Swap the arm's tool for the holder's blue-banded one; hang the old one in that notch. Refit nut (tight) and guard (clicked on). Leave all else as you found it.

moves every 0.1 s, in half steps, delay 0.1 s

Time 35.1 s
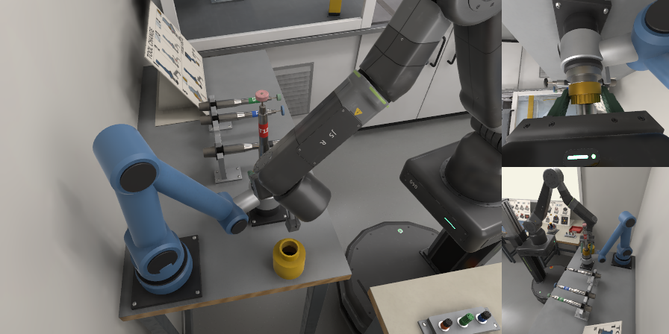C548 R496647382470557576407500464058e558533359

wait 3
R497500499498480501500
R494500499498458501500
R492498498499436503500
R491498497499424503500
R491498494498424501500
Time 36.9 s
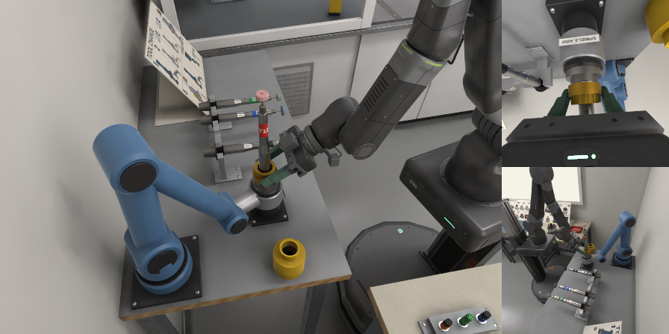C548 R494647379420557484519499402058e565525374

R500498493502446503500
R500498493502444503500
R503498493501440502500
R503496493501438502500
R504496492499434503500
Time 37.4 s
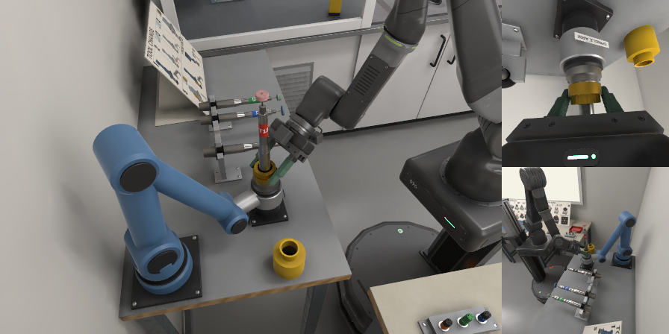C548 R494647377442558442571499429058e561530400

R504496492499428503500
R505496494499424503500
R507496496498422504500
R508498497497432502500
R506498498498448501514
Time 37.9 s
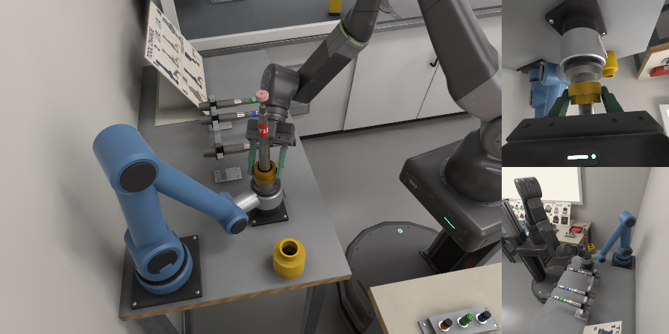C548 R496647376488558419599499485058e555539411

R503498498498472501512
R502498499498490501500
hold
R499496498498502501500
R498496497498516501500
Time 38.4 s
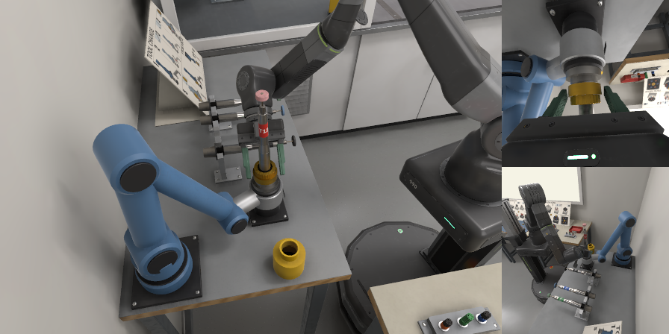C548 R497647376509558419599499510070e550544412

R498498497499536503500
R496496498499558503500
R493496500500576500500
R493498500500580500500
R494500502500576500500
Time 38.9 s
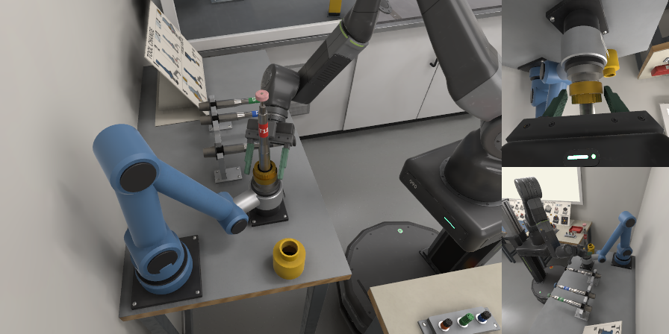C548 R495646376475557422595500469070e557536409

R495500503500572500500
R498500504502566499500
R499500503502562499500
R498498504501560502500
R498498504503558501500
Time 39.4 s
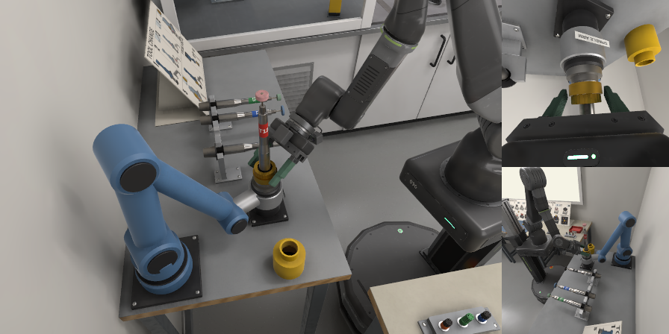C548 R494647378430557457552499415070e562527387

R498498504503554501500
R499498503500552500500
R499498503500552500500
R499498503501550502500
R501498502500548500500
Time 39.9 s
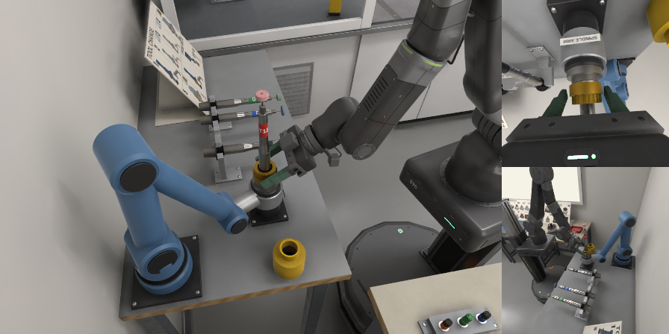C548 R494647380418557496504499400070e567524369

R499498503500548500500
R499498503500548500500
R501498502500550500500
R503498505500560500500
R504500507499568498500
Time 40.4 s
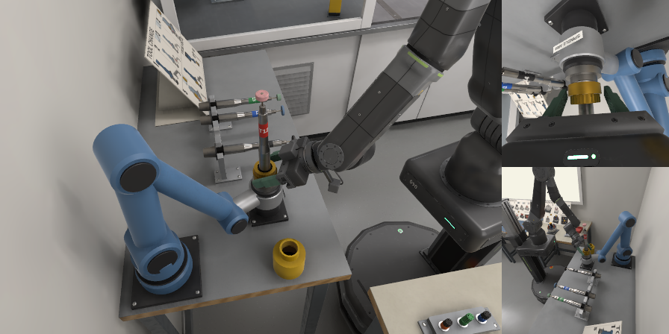C548 R494646380423556530464499407070e569524364

R506500505499574498500
R507500507499580498500
R511502505499574498500
R509502503499552498500
R507500503500528500460
